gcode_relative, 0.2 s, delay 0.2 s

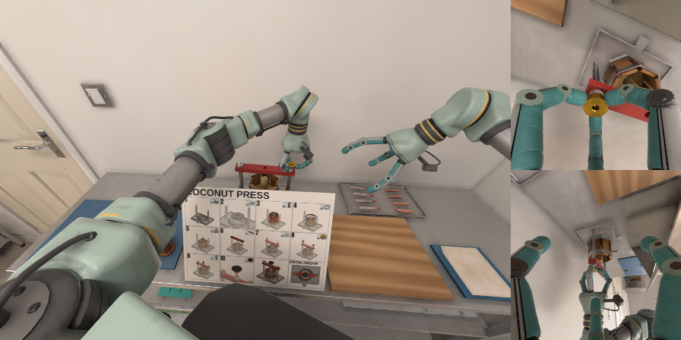R 629 -64 284, 0 56 -83, -86 42 28, 130, tips 0 -73 147, 63 36 147, -63 36 147. L 637 151 199, 0 0 -100, -95 32 0, 25, tips 0 20 131, 18 -11 131, -18 -11 131. Base. Head 26 40. Camera 105 37 636, 68 33 -65, 44 -90 0

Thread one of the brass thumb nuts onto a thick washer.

T1 G91 G1 X0.0 Y0.0 Z0.0 A0.0 B0.0 C0.0 S129.3
T2 G91 G1 X0.0 Y0.0 Z0.0 A-0.1 B0.0 C-3.7 S10.8
T2 M100 (middle) 1.5 0.0 -0.6
